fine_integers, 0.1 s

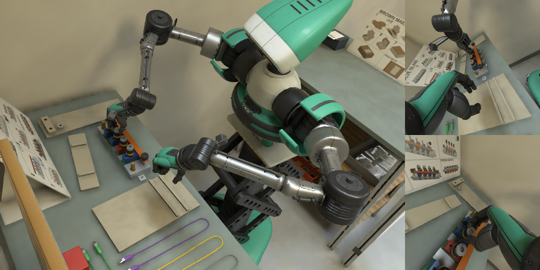R 499 -205 949, 1 1 -100, 30 -95 -1, 13, tips 12 33 123, 24 60 125, 6 63 125, -10 41 57, -21 41 52. L 446 92 1012, 1 -1 -100, -28 96 -1, 34, tips 15 -23 124, 23 -71 125, 6 -71 125, -10 -40 66, -21 -39 60. Base. Camera 800 638 1801, -46 -57 -68, -85 50 16
49878,-20476,94933,-30968,-4767,-225,1334,1160,3310,12340,2390,6011,12464,564,6278,12522,-962,4108,5741,-2116,4056,5188,44620,9205,101209,-4424,30987,-175,3351,1496,-2266,12411,2340,-7125,12516,623,-7108,12517,-994,-4017,6611,-2104,-3910,5982,0,0,0

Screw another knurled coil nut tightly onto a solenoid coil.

49771,-20420,94998,-30949,-4785,-201,1,1676,4729,11929,2293,5322,12267,563,5485,12223,-1044,4172,5677,-2103,4138,5127,44550,9227,101240,-4424,30983,-186,3351,1511,-2241,12413,2339,-7077,12511,622,-7112,12514,-996,-4018,6587,-2162,-3913,5922,0,3,0
